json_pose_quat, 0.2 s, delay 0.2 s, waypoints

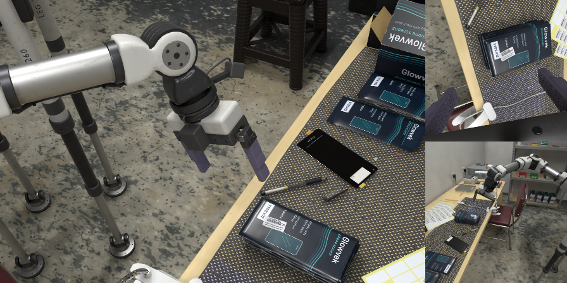R 576 522 921, 25 28 -92, 63 68 38, 110. Camera 1020 449 1492, -66 7 -75, 19 98 -8
{"arm": {"position": [0.576, 0.522, 0.921], "rotation": [0.068, 0.357, 0.914, 0.181], "gripper": 0.110}}

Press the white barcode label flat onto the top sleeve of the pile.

{"done": true}
